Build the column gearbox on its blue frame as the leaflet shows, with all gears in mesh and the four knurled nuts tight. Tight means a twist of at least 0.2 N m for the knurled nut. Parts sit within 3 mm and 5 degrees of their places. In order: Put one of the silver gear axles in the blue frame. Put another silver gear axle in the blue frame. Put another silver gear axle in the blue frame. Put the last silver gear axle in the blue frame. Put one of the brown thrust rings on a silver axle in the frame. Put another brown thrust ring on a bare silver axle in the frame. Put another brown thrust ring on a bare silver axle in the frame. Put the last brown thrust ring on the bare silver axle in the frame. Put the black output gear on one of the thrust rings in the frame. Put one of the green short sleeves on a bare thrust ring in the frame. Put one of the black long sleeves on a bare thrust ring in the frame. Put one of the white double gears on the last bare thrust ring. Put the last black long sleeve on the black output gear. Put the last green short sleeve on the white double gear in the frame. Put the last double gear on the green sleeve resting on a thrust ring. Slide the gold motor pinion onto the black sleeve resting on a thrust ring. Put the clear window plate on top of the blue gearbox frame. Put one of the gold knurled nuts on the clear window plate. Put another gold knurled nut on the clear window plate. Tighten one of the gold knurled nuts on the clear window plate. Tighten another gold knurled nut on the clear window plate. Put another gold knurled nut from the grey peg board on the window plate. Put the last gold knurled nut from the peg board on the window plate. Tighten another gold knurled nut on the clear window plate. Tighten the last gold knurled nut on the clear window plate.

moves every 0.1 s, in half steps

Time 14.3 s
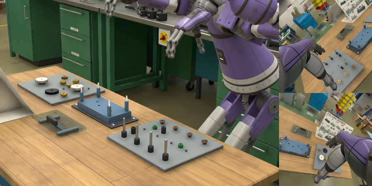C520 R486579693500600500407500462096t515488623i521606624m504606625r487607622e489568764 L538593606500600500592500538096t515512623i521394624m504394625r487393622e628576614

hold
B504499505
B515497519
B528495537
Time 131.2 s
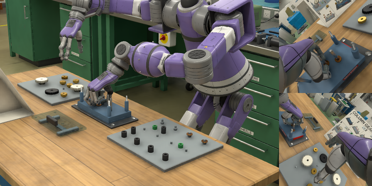C520 R434623705499600500456500410096t515488623i524606624m506606625r490541566e461588799 L464657647500600500591500541009t517470607i518438608m507455563r490457556e548607613

Lt500505500i499494499m500501505r500502504
Lt500503500m500501506r500503506
Lm500500507r500503507
Li500499500m500500506r500501506
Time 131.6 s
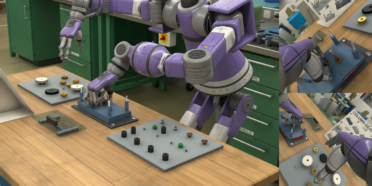C520 R434623705499600500456500410096t515488623i524606624m506606625r490541566e461588799 L464657647500600500591500541016t517474607i517432607m507456568r490460562e548607613

Lm500500505
L500498500m500500504
L500488500r500500501
L500472500r500500501
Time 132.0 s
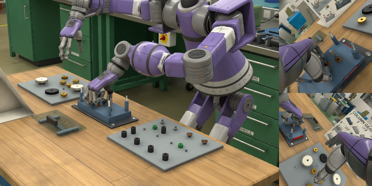C520 R434623705499600500456500410096t515488623i524606624m506606625r490541566e461588799 L464656647500600500591500541016t517474607i517432608m507456574r490460565e548607613

L502448500
L502428500t500502499i500498500
L502426500
L504436498e497460494
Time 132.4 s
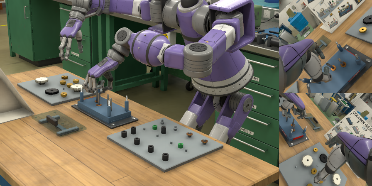C520 R434623705499600500456500410096t515488623i524606624m506606625r490541566e461588799 L465644647500600500591500541017t517475606i517431608m507456574r490460566e548601611

L522452483
L545462467
L567476450500502500500
L584484438500504500500
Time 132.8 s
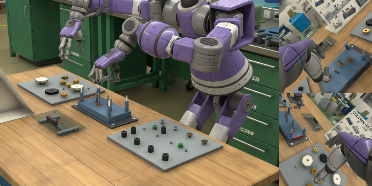C520 R434623705499600500456500410096t515488623i524606624m506606625r490541566e461588799 L471634643500600500591500541019t517476606i517430608m507456574r490460566e557596606

L590494436500504498500
L591496434500504498500e620488475
L590500436500506500500e621486487
L591500434500506500500e628488496
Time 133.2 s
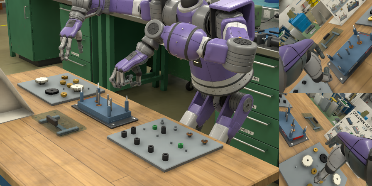C520 R434623705499600500456500410096t515488623i524606624m506606625r490541566e461588799 L493633627500600500593500537019t517476606i517430608m507456574r490460566e582594601

L593500433500508500500e628488508
L590500436500508498500e623484517
L590500436500508498500
L591500434500506500500
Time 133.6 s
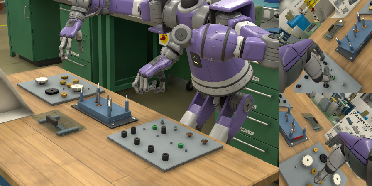C520 R434623705499600500456500410096t515488623i524606624m506606625r490541566e461588799 L512633613500600499595500531019t517476606i517430608m507456574r490460566e609591604

L591504434502506500500
L590510436502506500500
L586524438500506500500
L582538441
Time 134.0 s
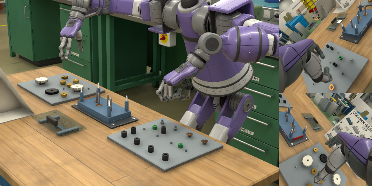C520 R434623705499600500456500410096t515488623i524606624m506606625r490541566e461588799 L532636599500600500596500527019t517476606i517430608m507456574r490460566e630587615

L563554453500504498500
L543568467
L522560483500502500500
L509540493
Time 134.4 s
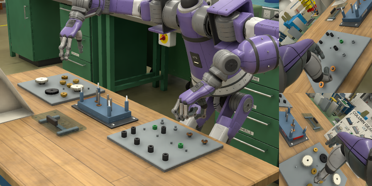C520 R434623705499600500456500410096t515488623i524606624m506606625r490541566e461588799 L542648592500600500597500525019t517476606i517430608m507456574r490460566e635586619

L504520500
L500508500
hold
hold
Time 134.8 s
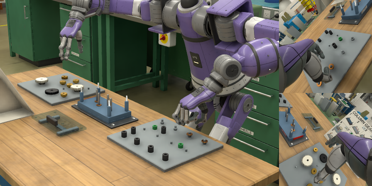C520 R434623705499600500456500410096t515488623i524606624m506606625r490541566e461588799 L542651592500600500597500525019t517476606i517430608m507456574r490460566e635586619

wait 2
L500504500
L500510500
L500520500
L498528500
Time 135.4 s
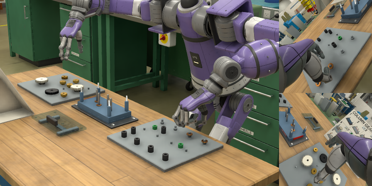C520 R434623705499600500456500410096t515488623i524606624m506606625r490541566e460588799 L542653592500600500597500525019t517476606i517430608m507456574r490460566e634586618

L500532500
L500530500498502500500t500498500i500503500
L500524502t500496500i500505500
L500516502
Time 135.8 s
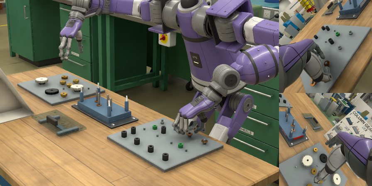C520 R434623705499600500456500410096t515488623i524606624m506606625r490541566e460588799 L542659592500600499597500524016t517475606i517432608m507456574r490460566e633587617

L500508500t500496500i501505500
Li501505500
Li501505500
Lt500498500i500505500
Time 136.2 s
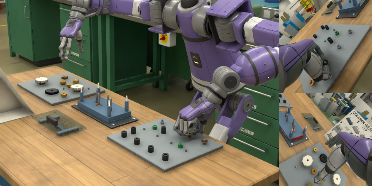C520 R434623705499600500456500410096t515488623i524606624m506606625r490541566e460588799 L542660592500600499597500524009t517471606i518438608m507456574r490460566e633587617

Lt500497500i500505500
Lt500501500i500501499
Lt500498499i500502498m500500498r500500498
L500494500i500503498m500500497r500500497
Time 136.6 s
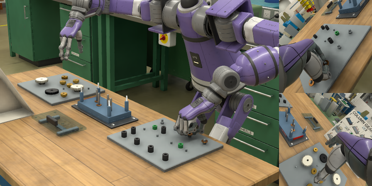C520 R434623705499600500456500410096t515488623i524606624m506606625r490541566e461588799 L542660592500600499597500524008t517471606i518440607m507456574r490460566e633587617

L500482500t501496499i501504499
L500466500m500500497r500500497
L500454502t500496498i501506498m500500497r500500497
L494438505t500496498m500500497
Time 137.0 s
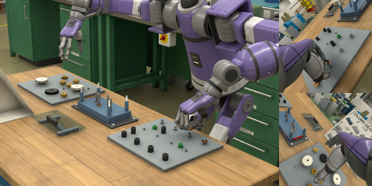C520 R434623705499600500456500410096t515488623i524606624m506606625r490541566e460588799 L542653592500600499597500524006t518469607i518440608m507456570r490460562e634586618

L487428509i501507497m500500497r500500497
L470426523502504500500
L452434535m500500497r500499497
L433448550500506498500
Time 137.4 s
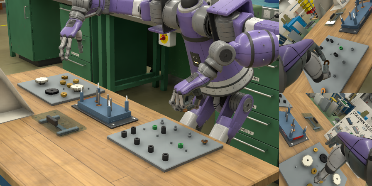C520 R434623705499600500456500410096t515488623i524606624m506606625r490541566e460588799 L536639596500600500597500522006t518469607i518440609m507456567r490459559e633586617

L422464557500508498500m500500497r500499498
L416480562500510500500e427514454
L413490566502510502500
L414496564500510500500m500499499r500499499
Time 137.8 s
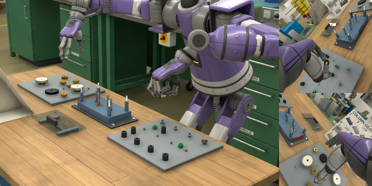C520 R434623705499600500456500410096t515488623i524606624m506606625r490541566e461588799 L519633609500600500599500516006t518469607i518440609m507456564r490458557e617589607

L415502566500512500500
L412500564500512502500
L414500564500512502500
L415500566500510500500
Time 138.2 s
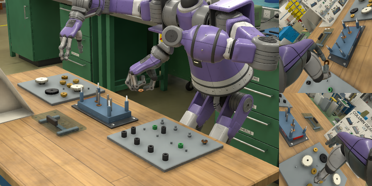C520 R434623705499600500456500410096t515488623i524606624m506606625r490541566e461588799 L500633623500600500600500507007t518469607i518440609m507455563r490458556e595593602

L413500566500510500500e389508496
L414504564500508500500e394504504
L416508563500508502500e399508511
L428516556500506502500e413514516
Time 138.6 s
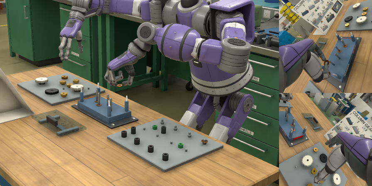C520 R434623705499600500456500410096t515488623i524606624m506606625r490541566e461588799 L482634637501600500600499501007t518469607i518440609m507455563r490458556e572595602

L444522542500504500500e433514517
L465526528e459514513
L483522512
L496516502500500502500
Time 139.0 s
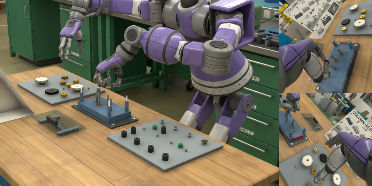C520 R434623705499600500456500410096t515488623i524606624m506606625r490541566e461588799 L473639644501600500600499499007t518469607i518440609m507455563r490458556e562598605

L500504500
hold
hold
hold
hold
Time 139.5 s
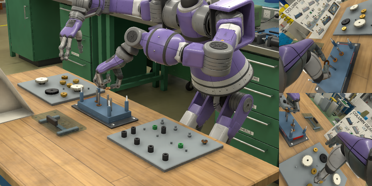C520 R434623705499600500456500410096t515488623i524606624m506606625r490541566e461588799 L473640644500600500600500499007t518469607i518440609m507455563r490458556e562598605

L500504500
L500508498
L500514498
L500520498
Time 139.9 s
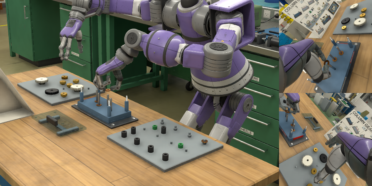C520 R434623705499600500456500410096t515488623i524606624m506606625r490541566e461588799 L473642643500600500600500499007t518469607i518440609m507455563r490458556e562599605

L500526498
L500528498
L498526500
L500526500
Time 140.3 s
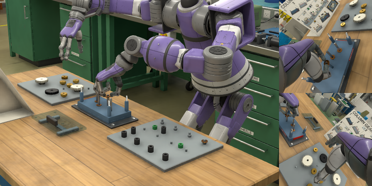C520 R434623705499600500456500410096t515488623i524606624m506606625r490541566e461588799 L473647643500600500600500499007t518469607i518440609m507455563r490458556e563602605

L500526500
L500526500
L500526500
L500524500
